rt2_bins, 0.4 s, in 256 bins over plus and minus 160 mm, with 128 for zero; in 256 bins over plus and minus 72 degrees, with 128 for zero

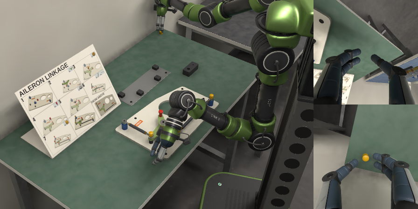R 626 -614 38, -1 8 -100, -5 100 8, 34, tips 0 -26 145, 12 25 146, -12 26 146. L 412 400 117, 34 20 -92, -18 97 14, 23, tips 0 21 145, 12 -20 147, -12 -20 147. Base. Camera 196 1390 1270, 16 -73 -66, -97 -24 2

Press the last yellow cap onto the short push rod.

0 129 129 118 128 128 128 210 128 132 128 128 124 128 128 124 128 128 128 128 128 128 128 209 128 128 128 128 128 128 128 128 128 128 128 128
